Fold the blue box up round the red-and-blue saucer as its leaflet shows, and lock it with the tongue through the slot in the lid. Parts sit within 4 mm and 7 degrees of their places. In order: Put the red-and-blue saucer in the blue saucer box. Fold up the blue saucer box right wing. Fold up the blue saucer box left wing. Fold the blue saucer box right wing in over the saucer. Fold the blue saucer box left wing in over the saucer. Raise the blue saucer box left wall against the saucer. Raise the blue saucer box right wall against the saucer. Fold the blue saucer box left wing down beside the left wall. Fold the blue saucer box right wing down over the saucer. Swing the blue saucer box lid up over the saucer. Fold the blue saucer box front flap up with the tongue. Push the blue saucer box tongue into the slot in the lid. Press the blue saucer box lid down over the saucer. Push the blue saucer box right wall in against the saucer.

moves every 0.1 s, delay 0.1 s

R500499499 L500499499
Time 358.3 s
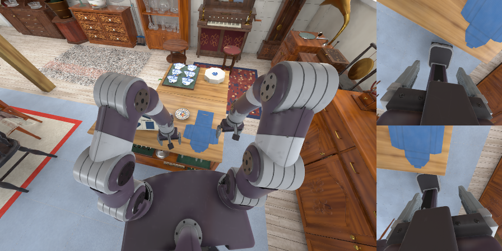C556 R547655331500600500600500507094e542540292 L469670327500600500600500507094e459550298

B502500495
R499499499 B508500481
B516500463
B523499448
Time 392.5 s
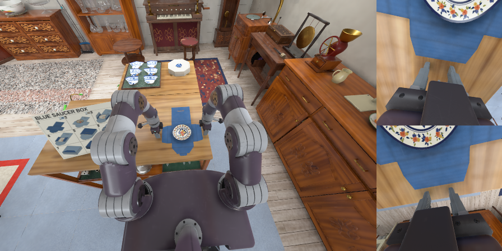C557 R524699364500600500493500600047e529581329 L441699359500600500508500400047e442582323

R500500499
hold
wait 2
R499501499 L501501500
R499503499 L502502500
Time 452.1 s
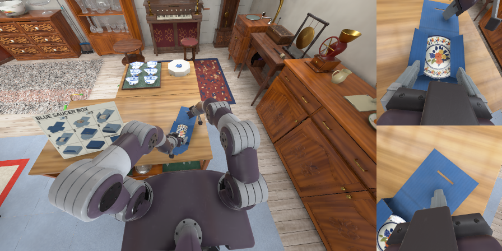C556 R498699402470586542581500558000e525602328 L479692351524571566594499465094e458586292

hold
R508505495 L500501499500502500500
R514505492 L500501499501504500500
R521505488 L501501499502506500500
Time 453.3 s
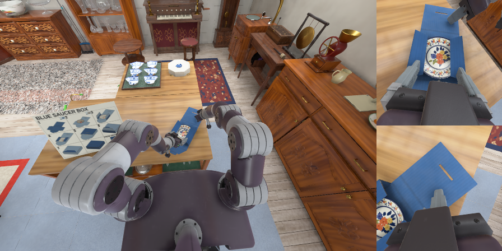C556 R511699395470586542581500558000e533600322 L480692351537568563586500450094e454587294

R506505493 L501501498500502500500
R509505489 L502501498500503499500e499501507
R514506485 L503501498501505499500
R517507482 L504501498502506499500
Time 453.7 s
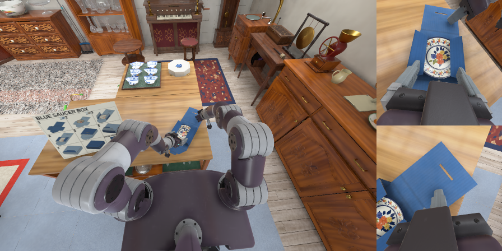C556 R513700393471586542581500558000e535600320 L481693351540567562585499447094e453588296

R518507480 L504501497503507499500
R517506480 L504500496502506499500
R511506486 L502500498501503499500
R506506492
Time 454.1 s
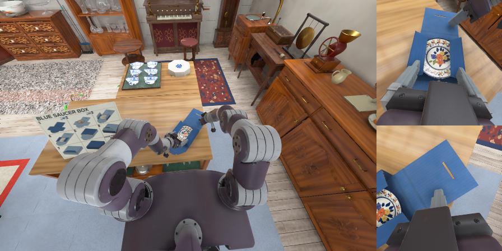C556 R519700387470586542581500558000e538600315 L482693350547564561580499439094e452589297

hold
R502506495 L500501499500500501500
hold
hold
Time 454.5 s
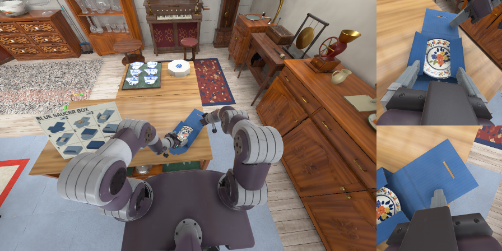C556 R520700387470586542581500558000e538599315 L482693350547564561579500439094e452589297

R505497497497503502500 L501499500
R508489498495507505500 L501497500
R510488501494510509500 L502497500
R509494502494511511500 L502498499
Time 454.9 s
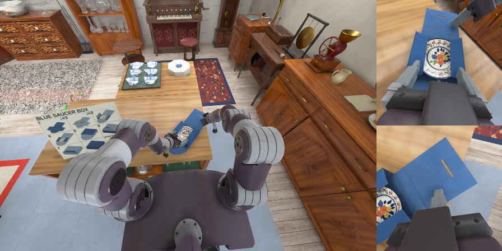C557 R521697386469586540585506553000e540596316 L482692350547564561579500439094e451588296

R509499502494512511500 L502499498500499500500
R510499502494512511500 L502500498
R509499501494512512500 L503500498500498500500
R509499501494512512500
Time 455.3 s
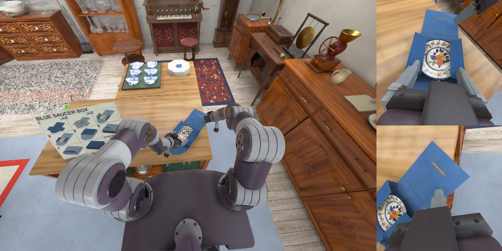C557 R526697387461584538590525536000e545598318 L483692350546564561580500440094e453588296

R509499503494512511500 L501501498
R509500503494512511500 L500503499
R509500503494512512500 L500504499
R509500503494512512500 L500504499
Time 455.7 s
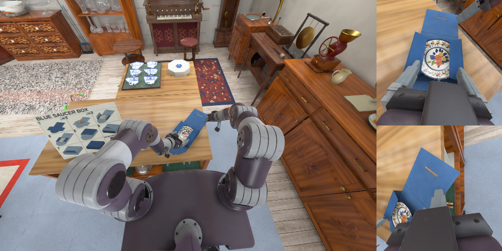C556 R529697388454580538589542517000e549600320 L483692350545564562581500441094e453589296

R509501503493512511500
R508501503493512511500
R508500503494512512500
R509500503494512512500
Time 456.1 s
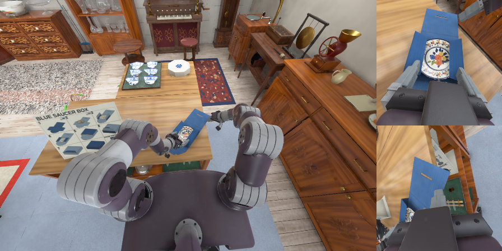C556 R533698390448576539582558497000e553603322 L483693350546564562581499441093e453589296

R509501503494512511500
R509501503494512511500
R509500503494513511500
R509500503494513511500
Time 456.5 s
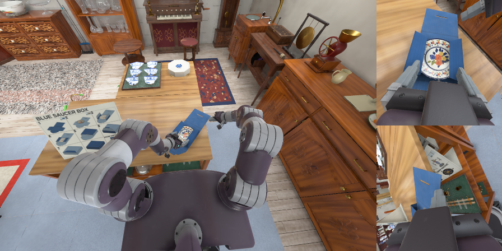C556 R537698392443570542569569478000e558606323 L483693350546564562581499441093e453589296

R510500503494512512500
R510501504495511511500
R508509505497507507500
R503517507
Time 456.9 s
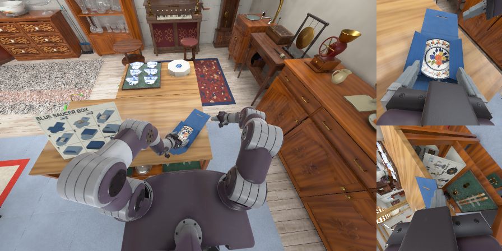C556 R541699393439565546552576462000e561611324 L483693350546564562581499441093e453589296

R497519508
R492515509
R487507509
R483501509
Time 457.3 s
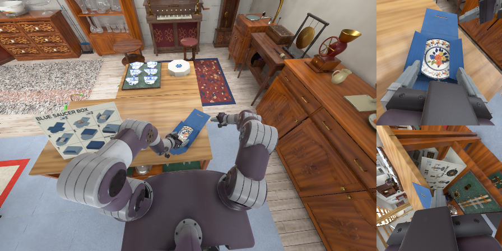C556 R539706397439564546551577461000e560618326 L483693349546564562581499441093e453589296

R485495508
R489493505
R491489503
R491486501
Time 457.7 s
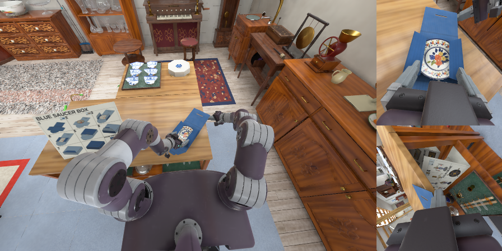C556 R534705400439564547551577461000e557616327 L483693350546564562581499441093e453589296

R494490500500500500500 L499502499
hold
R499499500
hold
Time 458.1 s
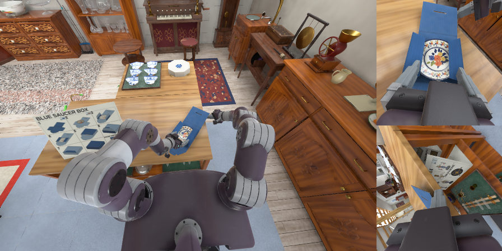C556 R532702400439564547551577461000e556614327 L483693350546564562581499441094e453589296

hold
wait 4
R493488500500498500500
R488477499500497500500
R485469494500497500500
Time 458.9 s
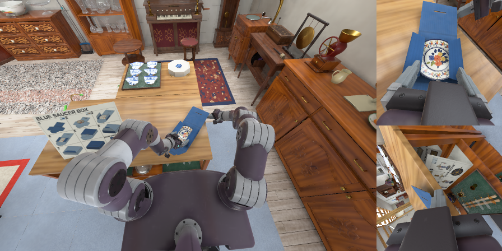C557 R531698401439564546552577462000e555610327 L483693350546564562581499441093e453589296

R485465488
R484464482
R483465476
R480470469
